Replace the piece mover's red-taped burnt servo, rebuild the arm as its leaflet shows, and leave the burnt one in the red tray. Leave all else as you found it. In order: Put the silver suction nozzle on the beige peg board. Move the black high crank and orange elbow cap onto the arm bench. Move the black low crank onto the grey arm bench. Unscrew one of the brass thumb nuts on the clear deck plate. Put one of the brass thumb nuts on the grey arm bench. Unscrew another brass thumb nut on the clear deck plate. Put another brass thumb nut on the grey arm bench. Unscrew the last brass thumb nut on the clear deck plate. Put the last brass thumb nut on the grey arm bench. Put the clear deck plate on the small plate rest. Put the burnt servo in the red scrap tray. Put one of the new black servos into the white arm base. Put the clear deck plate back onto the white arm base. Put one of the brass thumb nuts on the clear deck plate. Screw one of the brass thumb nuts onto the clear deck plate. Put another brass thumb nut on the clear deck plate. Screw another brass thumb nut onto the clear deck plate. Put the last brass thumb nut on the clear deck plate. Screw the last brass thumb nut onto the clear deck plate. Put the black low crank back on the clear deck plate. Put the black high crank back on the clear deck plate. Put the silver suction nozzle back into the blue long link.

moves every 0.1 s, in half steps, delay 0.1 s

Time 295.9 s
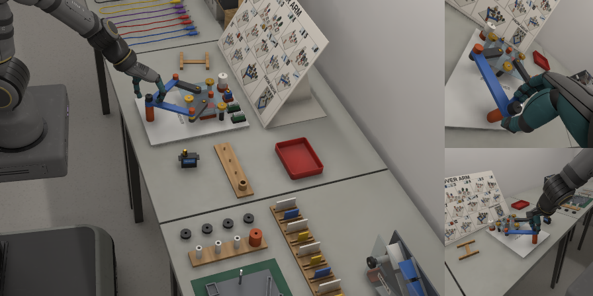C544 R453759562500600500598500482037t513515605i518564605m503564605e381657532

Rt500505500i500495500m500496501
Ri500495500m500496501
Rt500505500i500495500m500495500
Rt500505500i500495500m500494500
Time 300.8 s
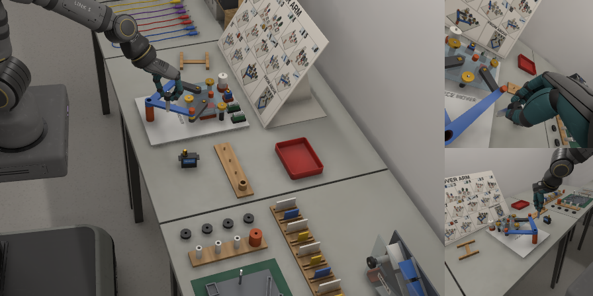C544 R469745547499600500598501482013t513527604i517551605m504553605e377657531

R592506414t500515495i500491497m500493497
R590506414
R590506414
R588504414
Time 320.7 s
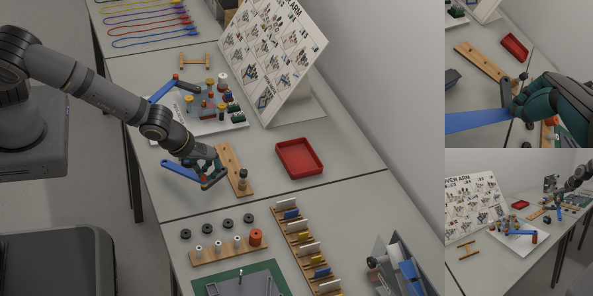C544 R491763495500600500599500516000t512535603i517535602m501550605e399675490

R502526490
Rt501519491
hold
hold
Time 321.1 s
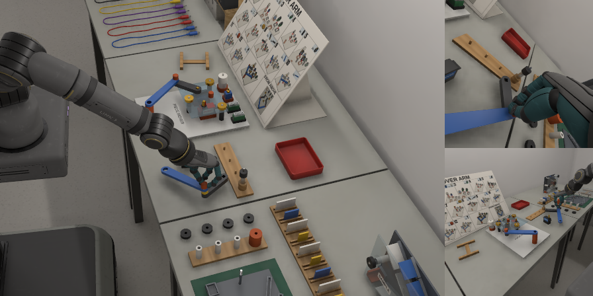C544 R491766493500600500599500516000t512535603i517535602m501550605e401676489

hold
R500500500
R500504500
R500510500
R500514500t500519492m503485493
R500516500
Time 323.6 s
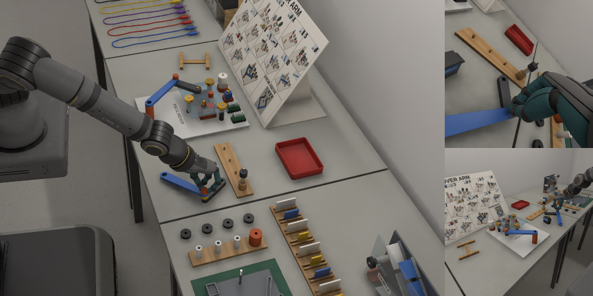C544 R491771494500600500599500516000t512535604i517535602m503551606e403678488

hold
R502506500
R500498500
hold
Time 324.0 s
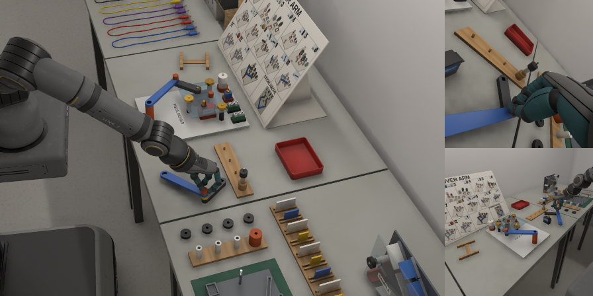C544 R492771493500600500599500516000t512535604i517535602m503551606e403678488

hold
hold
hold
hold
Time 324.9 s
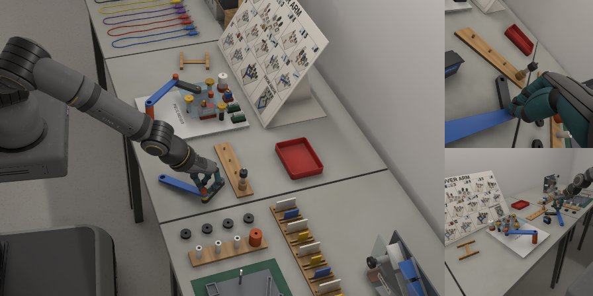C544 R492771493500600500599500516000t511533604i517535603m502552607e403678488

Rt501498500i501507502m500503500
Rt501492500i502516502m500507499
Rt501486500i502523502m501511499
Rt501485500i501523502m501511499
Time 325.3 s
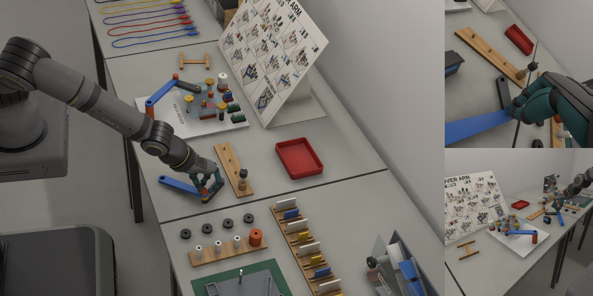C544 R491771493500600500599500516004t511530604i518538604m502555606e403678488

Rt501488500i500518500m501506499
Ri499510500
hold
Ri499502500
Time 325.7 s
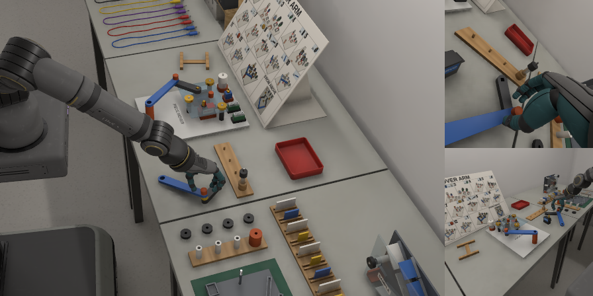C544 R491771493500600500599500516036t513515604i518562605m504564605e403678488

hold
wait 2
R502484502
R502470502
R502456502
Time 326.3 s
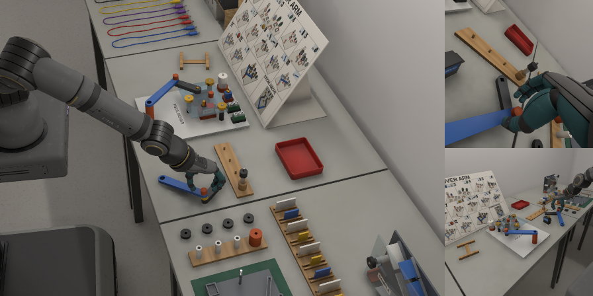C544 R492770493500600500599500516037t513514604i518564605m504564605e403678488

R500454502
R500464502
hold
hold
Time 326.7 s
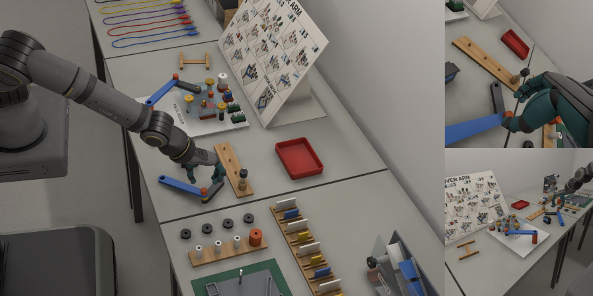C544 R492764494500600500599500516037t513514604i518564605m504564605e400676490

hold
hold
R498478528500492500500
R494456556500484500500
R490434580500478500500
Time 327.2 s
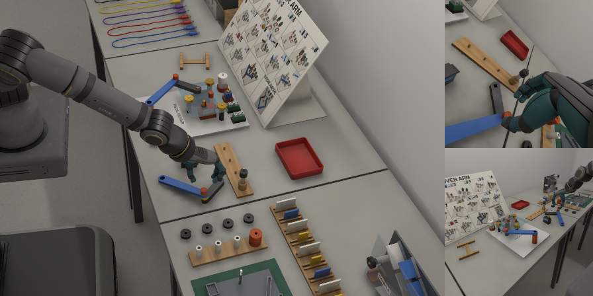C544 R492763494500600500599500517037t513514604i518564605m504564605e400675490

R488428592500474500500
R486442598502472500500
R484460604502468500500
R484476608502466500500
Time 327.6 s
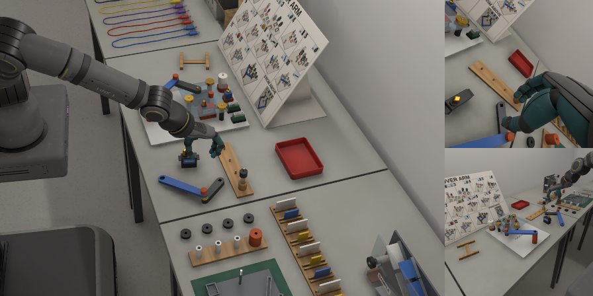C544 R490753507500600500596500529037t513514604i518564605m504564605e396670494

R486484610500464500500
R486486610500464500500
R486488612500464500500
R486488612500464500500
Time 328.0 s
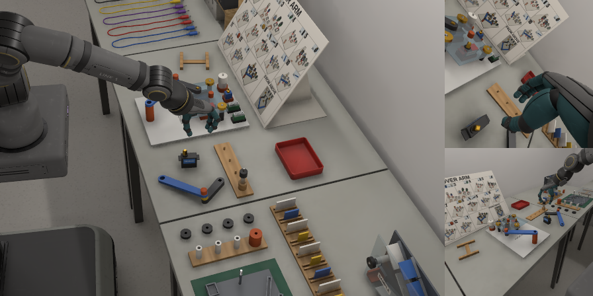C544 R488750524500600500589500546037t513514604i518564605m504564605e396669496

R486486614502464500500
R486488612500464502500
R484488612502466500500
R486498608500466500500
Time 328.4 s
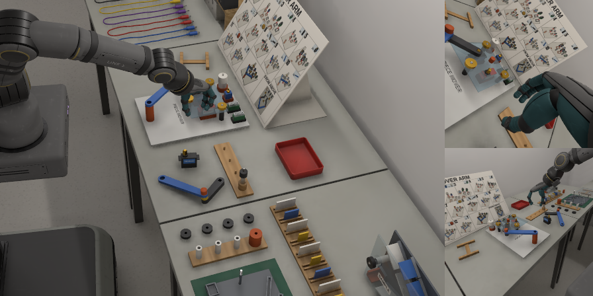C544 R485748541500600500579500562037t513514604i518564605m504564605e399669499

R486506606502468500500
R488514604500468500500
R490516602500468500500
R492516604500468500500
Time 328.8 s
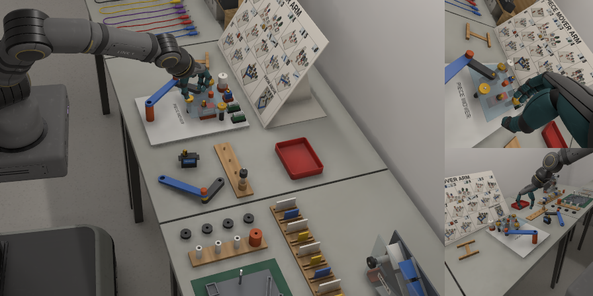C544 R483748559500600500565500576037t513514604i518564605m504564605e406671502

R492518606500468500500
R492520606502468500500e558534528
R488520600502470500500
R490514574502478500500
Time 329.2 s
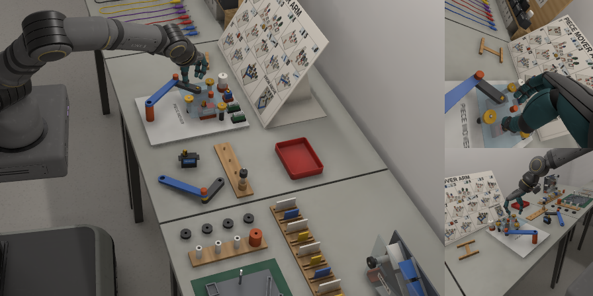C544 R482751573500600500553500585037t513514604i518564605m504564605e413674506

hold
hold
R498500504
hold
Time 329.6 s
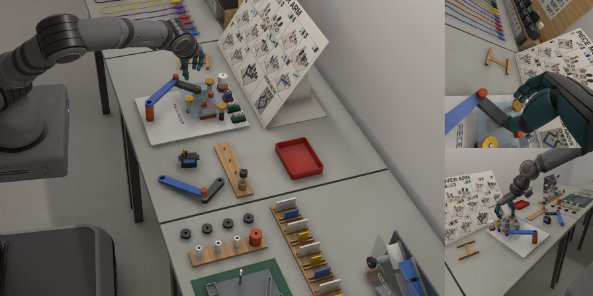C544 R481753583500600500545500589037t513514604i518564605m504564605e418677509

hold
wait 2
R502504498
R502510498
R502514498
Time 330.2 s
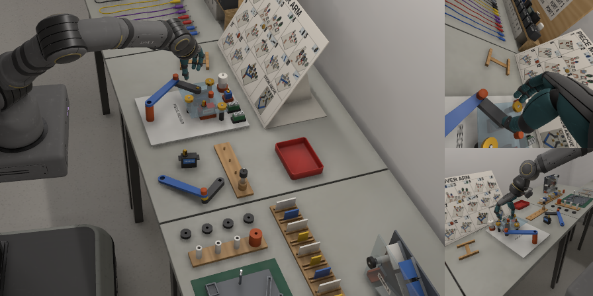C544 R481753583500600501545500590037t513514604i518564605m504564605e418677509

R500516498
R500516498
R500516498
R500516498
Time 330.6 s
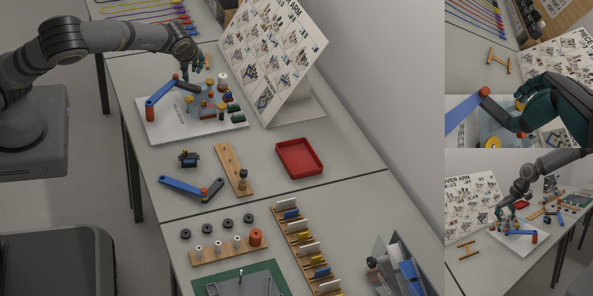C544 R481756583500600501545500590037t513514604i518564605m504564605e419678509

R500516498
R500514498
R500514498
R500514500
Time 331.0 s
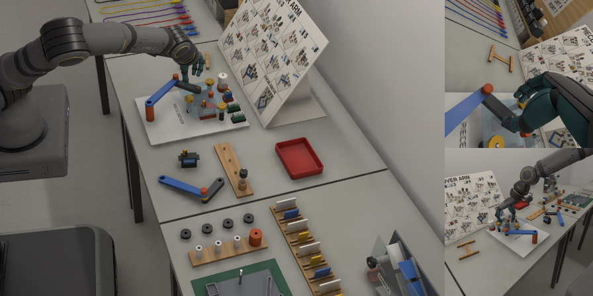C544 R481758582500600501545500589037t513514604i518564605m504564605e419679509

R500516500
R500516500
R500516498
R500516498
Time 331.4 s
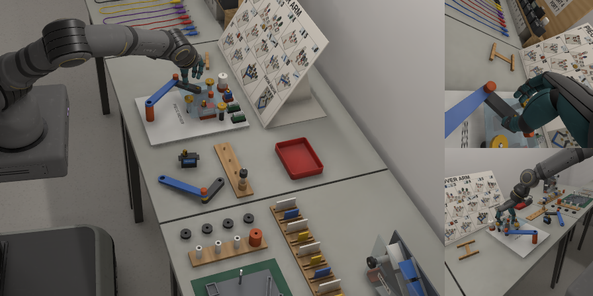C544 R481761582500600501545500590037t513514604i518564605m504564605e420680509

R500516498
R500514498
R500512498
R500512498
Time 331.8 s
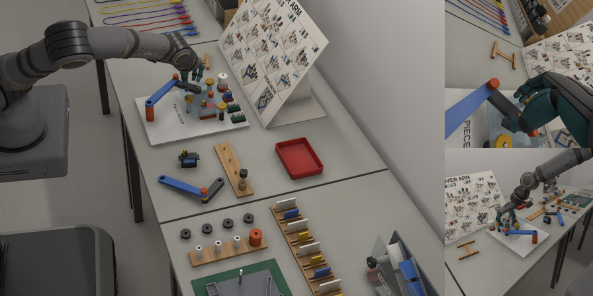C544 R481763582500600501545500590037t513514604i518564605m504564605e421681509

R500510498
R500510498
R500510500
R500510500
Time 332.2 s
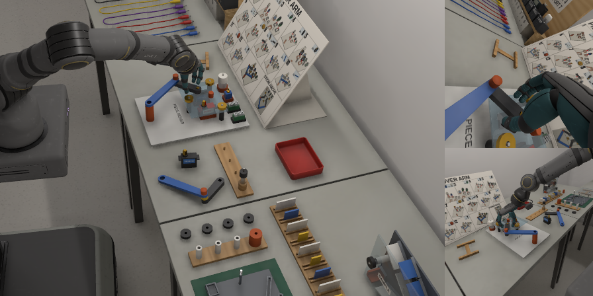C544 R481765582500600501545500589037t513514604i518564605m504564605e422682509

R498510500
hold
hold
R500500500
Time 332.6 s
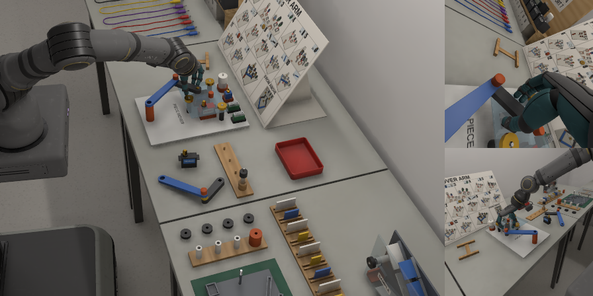C544 R480766582500600501545500590037t513514604i517564605m504564605e422682509

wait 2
Rt500505500i500496500m500496500
hold
Ri500495500m500496500
Rt500504500i500496500m500496500
Rt500504500i500496500m500496500
Ri500496500m500496500
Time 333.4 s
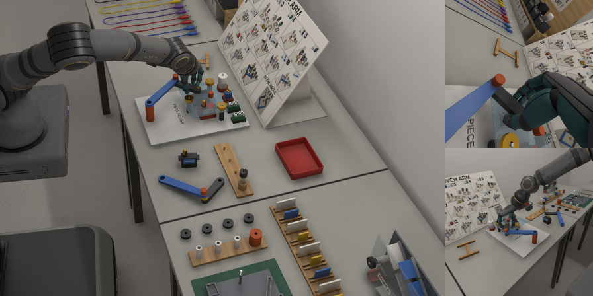C544 R480766582500600501545500590028t513519604i517559605m504560605e422682509

Rt500504500i500496500m500496500
Rt500504500i500496500m500496500
Ri500496500m500496500
Rt500504500i500495500m500496500
Rt500504500i500495500m500496500
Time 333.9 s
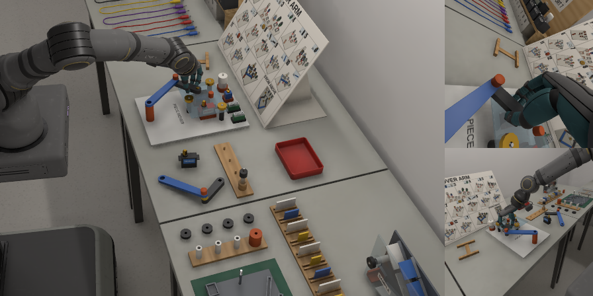C544 R480766582500600501545500590017t513524604i517553605m504554605e422682509

Rt500504500i500495500m500495500
Rt500504500i500494500m500495500
Rt500505500i500499500m500497500
Rt500503500m500501500
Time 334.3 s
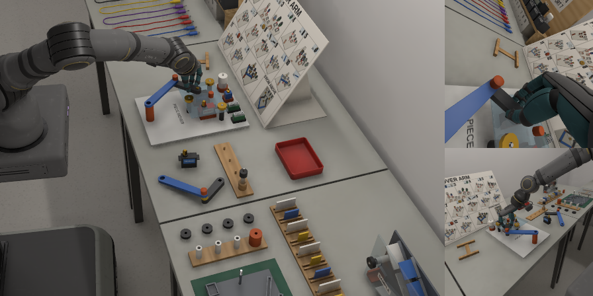C544 R480766582500600501545499589010t513527605i518549606m504550606e422682509

Rt500509497i500493497m500496498
Rt501516494i499487495m500493497
Rt502521491i499483493m500491496
Rt502520492i499485494
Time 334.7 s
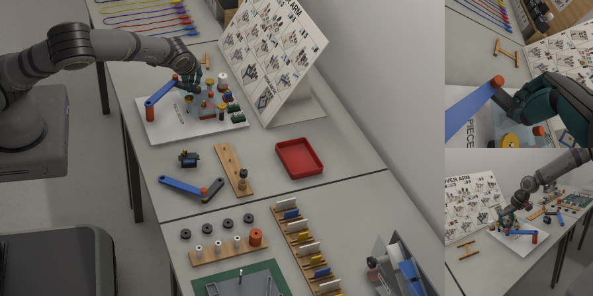C544 R480766582500600500545500590007t512529604i517548605m503549605e422682509

hold
hold
hold
Rt503517494i499488495m501494497
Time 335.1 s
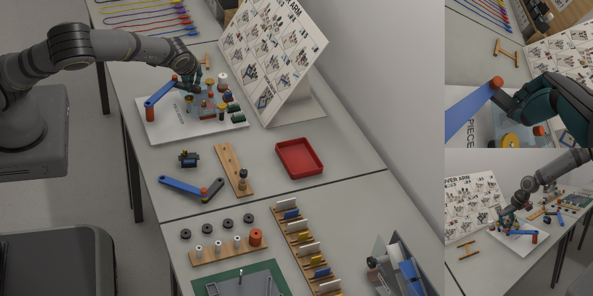C544 R480766582500600501545500590007t512529604i518547605m503549605e422682509

Rt502514495i499490496m501494498
Rt502513496i499491497m500495498
Rt502511496
Rt502511497i499492497
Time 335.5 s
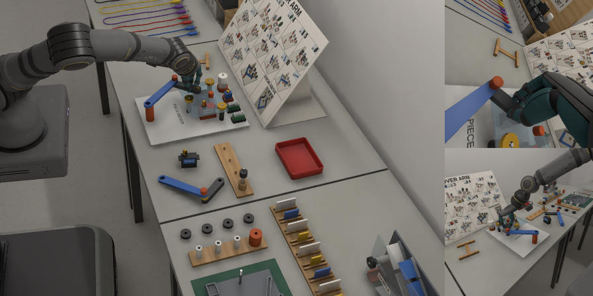C544 R480766582500600501545499589007t512528604i518547605m504549605e422682509

Rt502508498i499494498m500496499
hold
Ri499493498
Rt501510497
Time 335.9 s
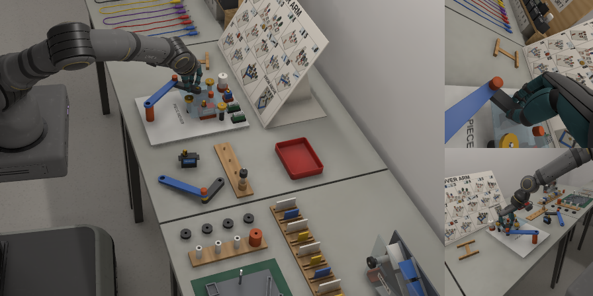C544 R480766582500600501545499589009t513527605i518547606m503549606e422682509

hold
hold
Rt501512497i499491497m500495498
R502500498
